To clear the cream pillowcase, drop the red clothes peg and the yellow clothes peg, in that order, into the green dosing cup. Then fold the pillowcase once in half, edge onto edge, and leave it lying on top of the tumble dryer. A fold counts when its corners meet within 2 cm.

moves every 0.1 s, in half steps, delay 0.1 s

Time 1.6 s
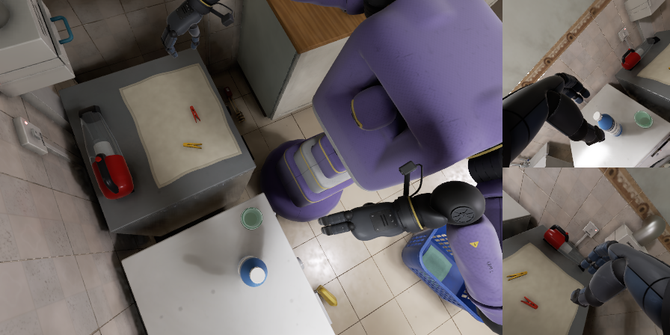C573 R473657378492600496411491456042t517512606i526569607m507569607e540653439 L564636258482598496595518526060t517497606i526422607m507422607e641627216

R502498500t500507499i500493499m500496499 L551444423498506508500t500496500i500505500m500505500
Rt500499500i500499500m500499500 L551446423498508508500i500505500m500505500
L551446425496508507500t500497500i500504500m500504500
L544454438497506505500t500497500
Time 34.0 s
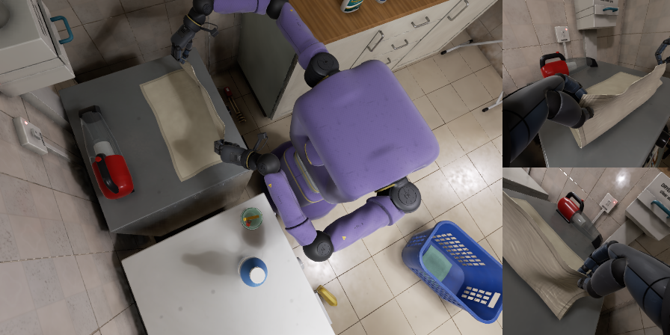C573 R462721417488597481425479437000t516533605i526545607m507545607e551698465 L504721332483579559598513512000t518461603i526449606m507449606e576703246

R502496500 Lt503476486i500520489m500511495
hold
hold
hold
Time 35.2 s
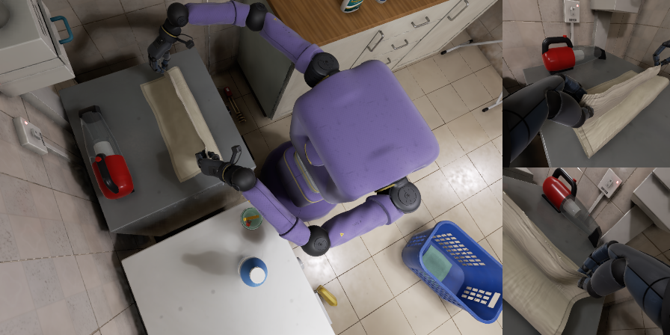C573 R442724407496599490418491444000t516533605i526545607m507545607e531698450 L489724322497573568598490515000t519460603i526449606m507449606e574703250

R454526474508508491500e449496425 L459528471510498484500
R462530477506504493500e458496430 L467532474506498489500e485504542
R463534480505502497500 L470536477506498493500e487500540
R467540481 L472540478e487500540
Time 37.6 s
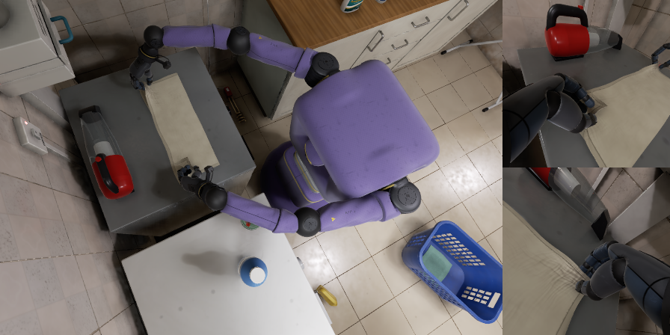C573 R425738399502600496415500448010t517527606i526553607m507553607e516699423 L475738314504568574596478515010t516473606i526447606m507447606e569706264

R503496497499502504500 L501496496490498506500
R501498496499502506500t500496500i500504500m500504500 L495496493481496512500t500504500i500496500m500496500
R498498498498504508500 L492498490474494515500
R497498497498504508500t500496500i500504500m500504500 L492498490470494516500t500504500i500496500m500496500
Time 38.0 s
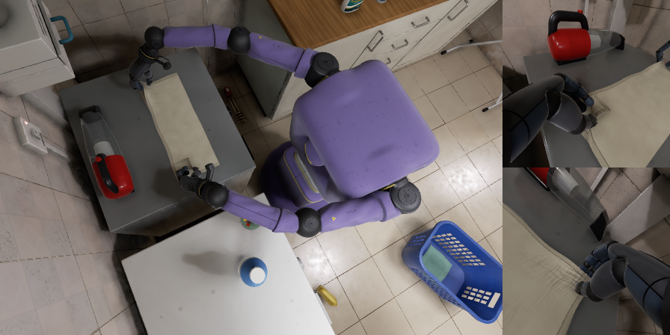C573 R424738398499600495414497449016t517525606i526556607m507556607e516700424 L473739312498575567597485519016t516476605i526444607m507444607e569704264

R497500497498504508500 L492498490470494518500
R495500495498504510500t500497500i500503500m500503500 L490498490470494518500t500503500i500497500m500497500
R493500496498506510500 L488502487470492516500
R491502496498506508500 L485504484470492516500
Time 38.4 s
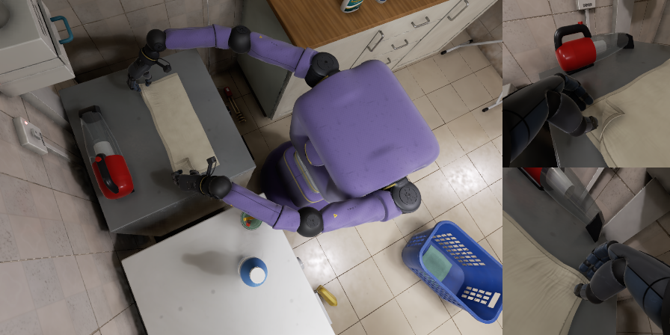C573 R422739398493600494413491452023t517521606i526560607m507560607e517701426 L470739310485587547597503525023t516479605i526440607m507440607e569700264

R489504496498504508500 L478508481470494516500e495510532
R487506493498504508500 L473508476470494518500e492520537
R487502493498504508500 L474506476472494516500e494520538
R489492496498504508500t500498500i500501500m500501500 L480496479477496513500t501501500i500499500m500499500
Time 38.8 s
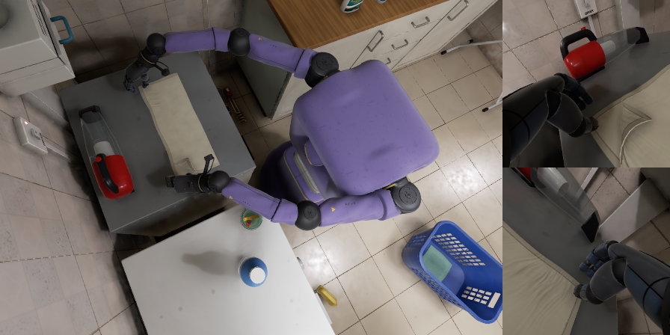C573 R418741397487599493412485455024t517520606i526561607m507561607e516703425 L463742304472593526594521527025t516480605i526439607m507439607e568701269

R497470503 L499472487486498507500
R510446512t500495500i500505500m500505500 L518446494t500506500i500495500m500495500
R525432526t500495500 L540430496t500505500
R535428536t500495500i500505500m500505500 L553426499t500506500i500495500m500495500
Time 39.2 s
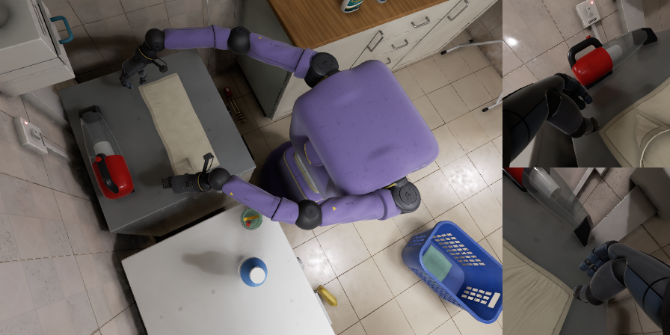C573 R418733399484598492412483457030t516517606i526563607m507563607e516701425 L463735302468593517593527526030t517482605i526437607m507437607e568698269

R538428543t500494500i500506500m500506500 L561424501t500506500i500494500m500494500
R537432539 L557428502e520456455
R524456524i500503500m500503500 L537454500i500497500m500497500e511470478
R511482506
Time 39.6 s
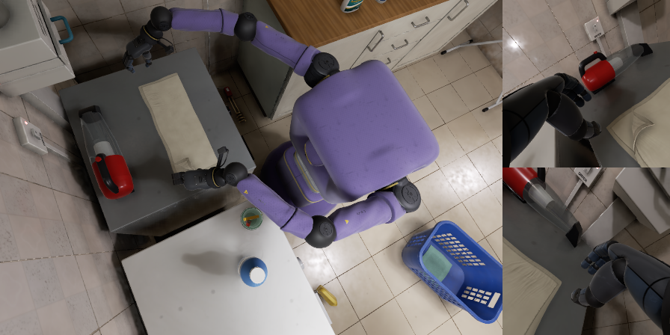C573 R425720407484598492412482457042t516512606i526570607m507570607e521696436 L474719302467593517592528526043t516489605i526430607m507430607e572688256

hold
L502498500
R504496499
hold
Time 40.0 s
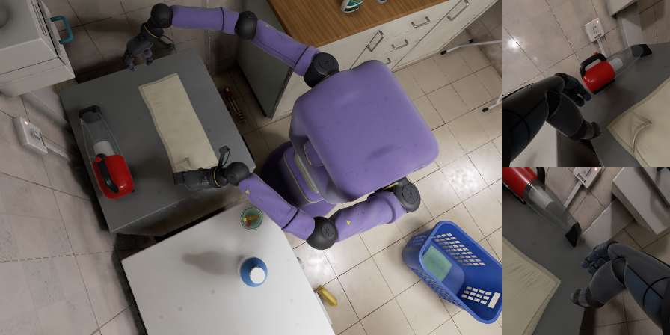C573 R425719407485599492412483457043t516511606i526570607m507570607e522696437 L474719302468593517593527526043t516489605i526430607m507430607e573687255

R504496499 L504496499
L504496501
hold
L504496499
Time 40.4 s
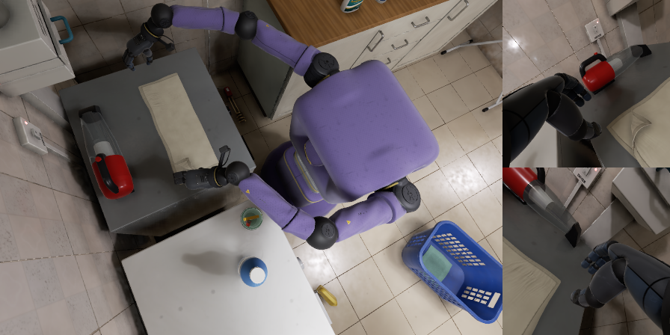C573 R425719407485598492412483457043t516511606i526570607m507570607e522696437 L475719302468593517593527526044t516489605i526430607m507430607e573687255

hold
hold
L499520533490506508500t500501500i500499500m500499500
L492542566478514516500t500502500i500498500m500498500e480542545
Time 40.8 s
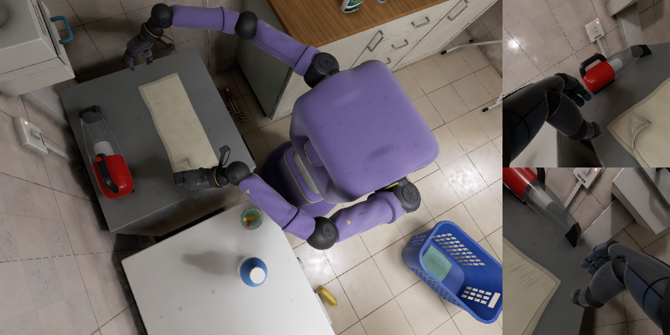C573 R425719407485598492412483457043t516511606i526570607m507570607e522696437 L474719303467593517592528526044t516489605i526430607m507430607e573687255

R504496499 L491554582471516518500e475558560
L490552576474514517500t500502500e481558561
L490550563478514516500i500499500m500499500e485552558
L492548547481512512500e492552547
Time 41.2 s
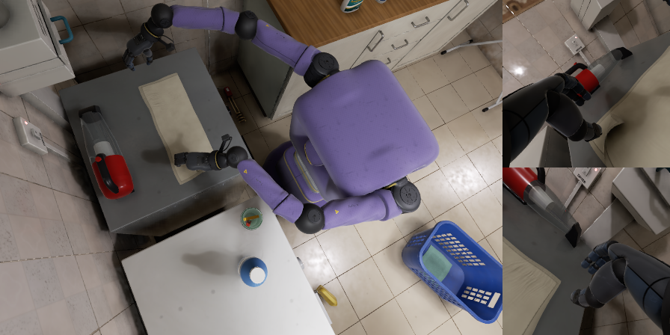C573 R425719407485599492412483456043t516511606i526570607m507570607e522696437 L471731319457590503590543508047t516491605i526428607m507428607e569696266

L494544519e495546532
L491540494e499534516
L481520475500500502500e499516512
L472504467
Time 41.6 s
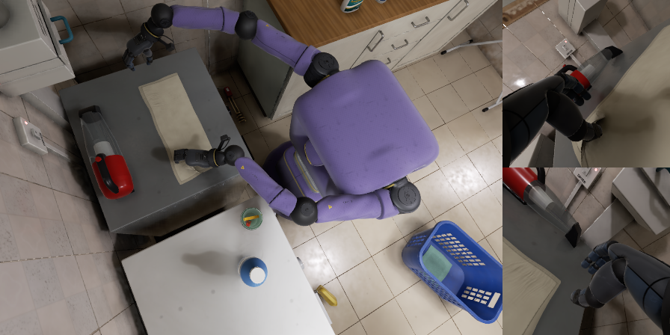C573 R425719407485599492412483457043t516511606i526570607m507570607e522696437 L469740322453588499588547502048t516492605i526428607m507428607e568705272

L472494459
L477492454
L481492453
L484494452
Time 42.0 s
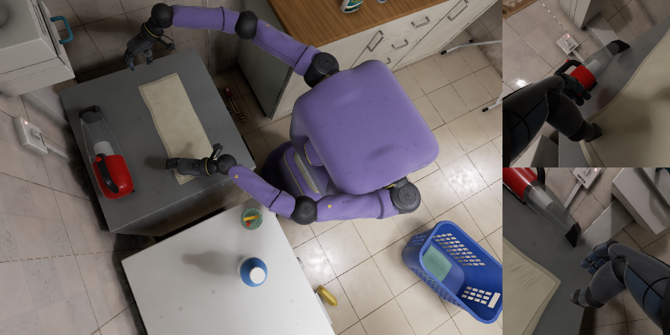C573 R425719407485598492412483457043t516511606i526570607m507570607e522695437 L462740314453588499588547501048t516492605i526428607m507428607e568706273

L486496450
L490494453
L495480464
L501462476
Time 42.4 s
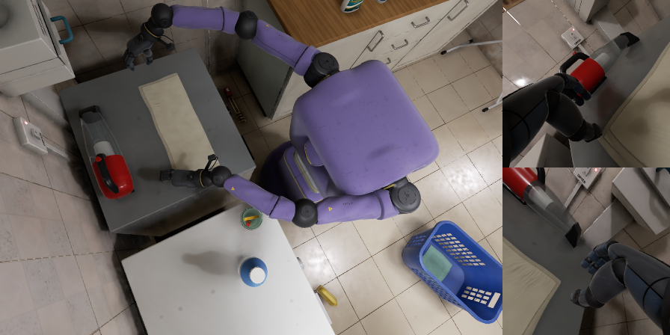C573 R425719407485599492412483457043t516511606i526570607m507570607e522695437 L458740304453588499588547501048t516492605i526428607m507428607e568706271

L513454486
L524452493e504472472
L528450494e507470469
L529450496e508474471
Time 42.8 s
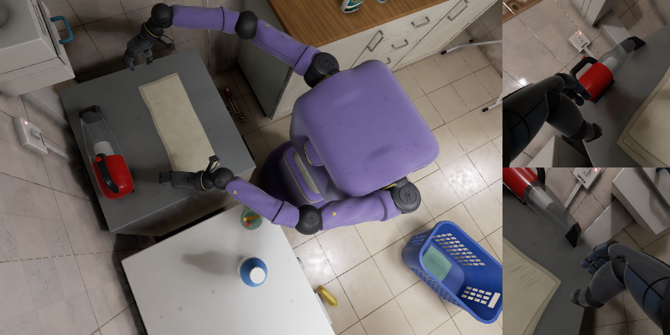C573 R425719407485598492412483457043t516511606i526570607m507570607e522695437 L461730301453588499588547501048t516492605i526428607m507428607e569701265

L531454499e508478473
L531454499e509476475
L529452496
R504496499 L528454496
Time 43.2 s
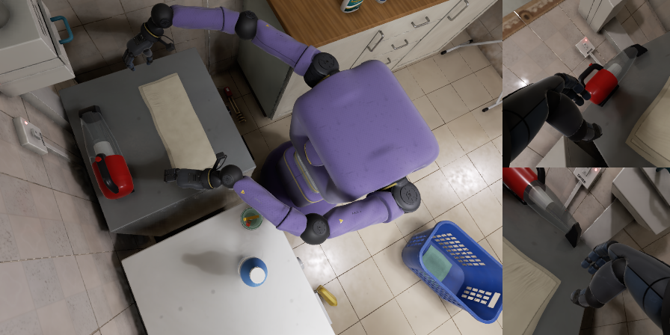C573 R425719407485599492412483457043t516511606i526570607m507570607e522696437 L466720300453588499588547501048t516492605i526428607m507428607e571695258

L519472498
hold
hold
hold
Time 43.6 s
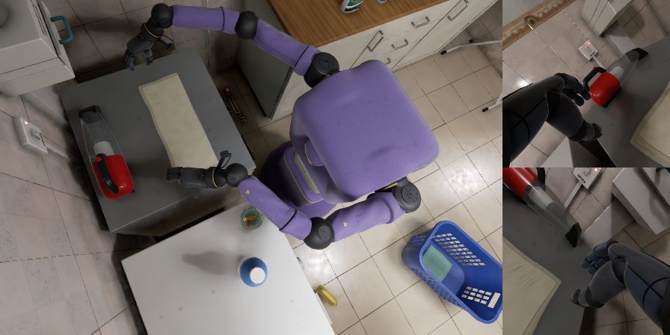C573 R425719407485598492412483457043t516511606i526570607m507570607e522695437 L469716300453588499588547501048t516492605i526428607m507428607e572692255

hold
hold
hold
L502498498
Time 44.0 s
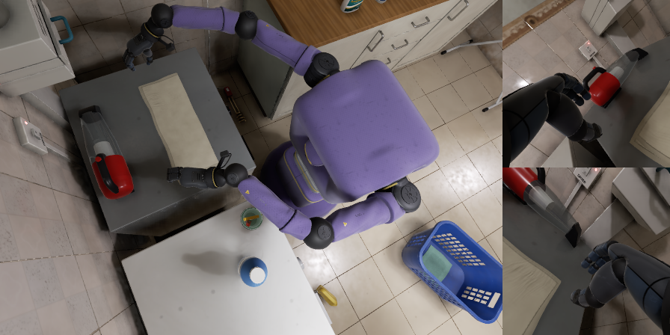C573 R425719407485598492412483457043t516511606i526570607m507570607e522696437 L469716300453588499588547501048t516492605i526428607m507428607e572692255

hold
hold
hold
hold
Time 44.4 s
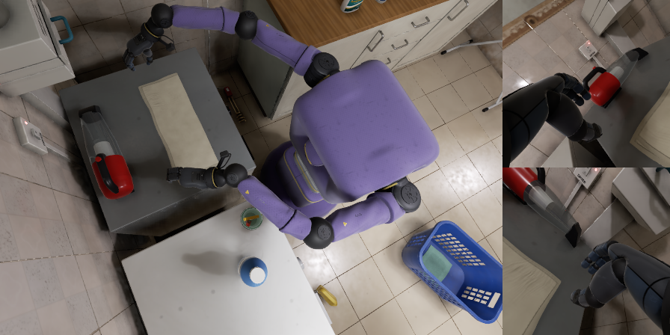C573 R425719407485598492412483457043t516511606i526570607m507570607e522695437 L469716300453588499588547501048t516492605i526428607m507428607e572692255

hold
hold
hold
hold
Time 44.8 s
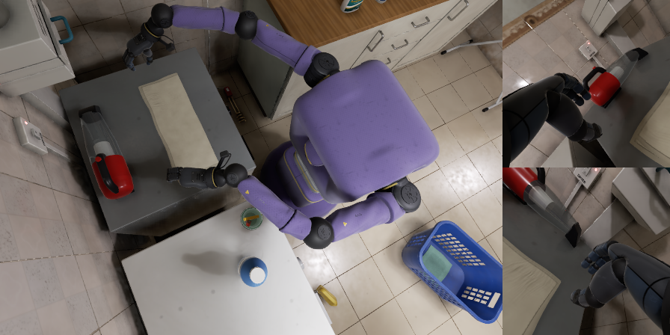C573 R425719407485598492412483457043t516511606i526570607m507570607e522695437 L469716300453588499588547501048t516492605i526428607m507428607e572692255

hold
hold
hold
hold
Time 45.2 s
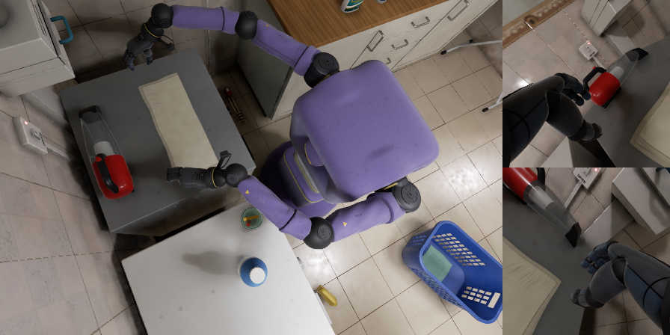C573 R425719407485598492412483457043t516511606i526570607m507570607e522695437 L469716300453588499588547501048t516492605i526428607m507428607e572692255

hold
hold
hold
hold
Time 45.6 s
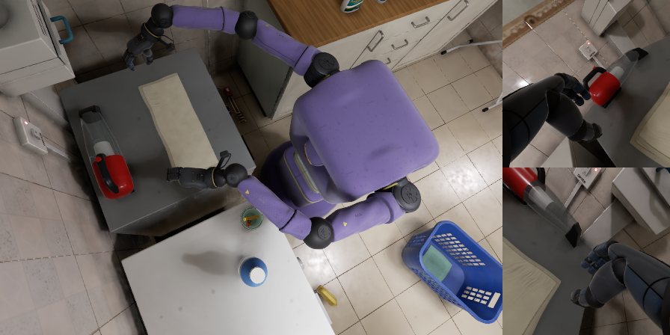C573 R425719407485598492412483457043t516511606i526570607m507570607e522695437 L469716300453588499588547501048t516492605i526428607m507428607e572692255

done
